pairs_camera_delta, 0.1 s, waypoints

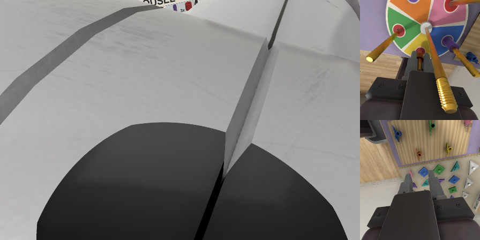R 285 7 577, 0 52 85, -32 -81 49, 38. L 75 174 597, 0 52 85, 95 -27 16, 16. Base. Camera 1469, 0 -52 -86

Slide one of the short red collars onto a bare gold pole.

R: position x=+0 y=+0 z=+0 rotation rx=+0.0 ry=+0.2 rz=+0.6 | L: position x=+0 y=+0 z=+0 rotation rx=+0.1 ry=+0.0 rz=+0.0 grip=-16 | base forward=+0 left=+0 turn_left=+0.0
